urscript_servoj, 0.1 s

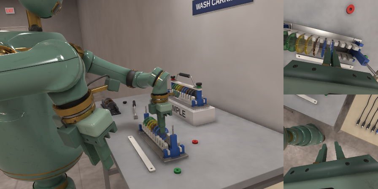R joints 93 92 -83 137 -109 90 136, 328 -317 202, 14 27 -95, 88 -48 0, 26. L joints 65 29 -69 103 108 -125 136, 444 116 76, 0 0 -100, 42 -91 0, 4. Torso joints 357. Base. Camera 466 -705 434, -11 96 -24, 99 9 -8
servoj([1.6155, 1.6128, -1.4529, 2.3931, -1.8970, 1.5654, 2.3791]) # right
rq_move(195) # right
servoj([1.1291, 0.5035, -1.2041, 1.8014, 1.8851, -2.1786, 2.3693]) # left
rq_move(246) # left
set_torso([0.357])
set_base([0.000, 0.000, 0.0000])

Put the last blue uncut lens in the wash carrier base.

servoj([1.6160, 1.6123, -1.4522, 2.3928, -1.8967, 1.5666, 2.3788]) # right
servoj([1.1243, 0.5020, -1.2036, 1.7984, 1.8779, -2.1756, 2.3649]) # left
rq_move(211) # left
